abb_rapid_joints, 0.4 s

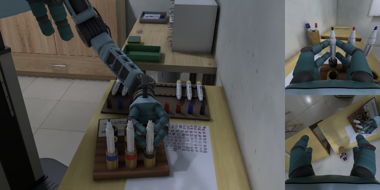R joints 92 37 -66 78 86 -115 -49, 535 -221 1138, 0 0 -100, 0 100 0, 112, tips 19 -66 131, 19 66 131, -19 66 131, -19 -66 131. L joints 17 13 -30 66 132 -34 -28, 583 16 857, 61 -79 0, -79 -61 -2, 11, tips 19 14 131, 19 -13 130, -19 -12 131, -19 15 131. Torso joints 723. Base. Camera 822 -383 1241, -47 72 -51, 84 55 0
T_ROB_R: MoveAbsJ [92.2,36.6,-65.9,77.7,86.0,-115.2,-49.5], vmax, fine, tool0;
T_ROB_R: g_MoveTo 111.7;
T_ROB_R: Set_thumb [18.6,-65.9,131.2];
T_ROB_R: Set_index [18.6,65.7,131.2];
T_ROB_R: Set_middle [-18.6,65.7,131.2];
T_ROB_R: Set_ring [-18.6,-65.7,131.2];
T_ROB_L: MoveAbsJ [17.3,13.1,-30.0,65.5,132.5,-33.7,-27.7], vmax, fine, tool0;
T_ROB_L: g_MoveTo 11.1;
T_ROB_L: Set_thumb [18.6,14.0,130.7];
T_ROB_L: Set_index [18.6,-13.3,130.3];
T_ROB_L: Set_middle [-18.6,-12.4,130.8];
T_ROB_L: Set_ring [-18.6,14.7,130.9];
Set_torso [722.8];
Set_base [0.0,0.0,0.0];

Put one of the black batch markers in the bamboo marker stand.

T_ROB_L: MoveAbsJ [17.1,13.8,-30.3,66.8,132.3,-33.1,-26.7], vmax, fine, tool0;
T_ROB_L: g_MoveTo 15.8;
T_ROB_L: Set_thumb [18.6,17.1,130.7];
T_ROB_L: Set_index [18.6,-16.8,130.4];
T_ROB_L: Set_middle [-18.6,-15.8,130.8];
T_ROB_L: Set_ring [-18.6,18.0,130.9];
Set_base [-0.1,0.0,0.0];
